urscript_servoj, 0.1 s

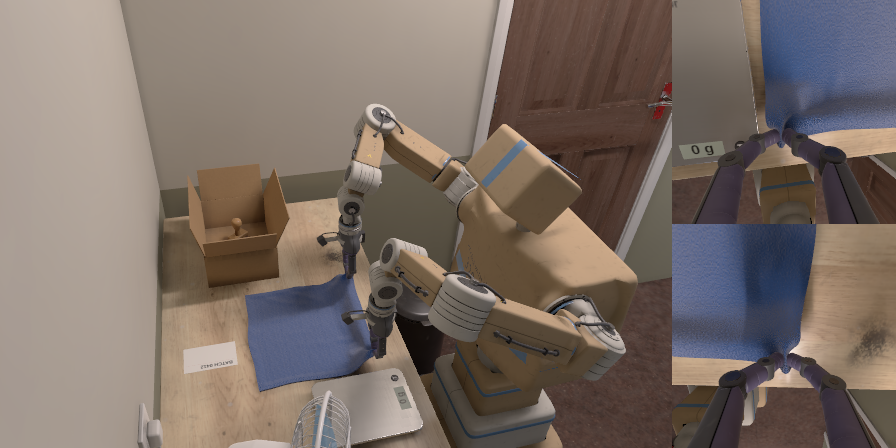R joints 129 36 -116 119 -72 22 -100, 360 -260 64, 0 1 -100, -2 -100 -1, 0, tips 0 -8 147, 0 9 148. L joints 121 -2 -106 93 -65 25 -82, 364 12 63, 0 -11 -99, -2 -99 11, 0, tips 0 5 147, 0 -11 147. Torso joints 366. Camera 672 838 1071, -20 -78 -59, -97 23 1
servoj([2.2497, 0.6345, -2.0311, 2.0736, -1.2633, 0.3807, -1.7376]) # right
rq_move(255) # right
set_thumb([0.000, -0.008, 0.147]) # right
set_index([0.000, 0.009, 0.148]) # right
servoj([2.1198, -0.0372, -1.8455, 1.6285, -1.1309, 0.4405, -1.4341]) # left
rq_move(255) # left
set_thumb([0.000, 0.005, 0.147]) # left
set_index([0.000, -0.011, 0.147]) # left
set_torso([0.366])

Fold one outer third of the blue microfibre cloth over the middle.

servoj([2.2932, 0.5647, -2.0885, 1.9079, -1.2588, 0.4616, -1.8526]) # right
set_thumb([0.000, 0.021, 0.129]) # right
set_index([0.000, -0.032, 0.119]) # right
servoj([2.1565, -0.0456, -1.8717, 1.5246, -1.1354, 0.4818, -1.5162]) # left
set_thumb([0.000, -0.025, 0.127]) # left
set_index([0.000, 0.029, 0.119]) # left
set_torso([0.367])
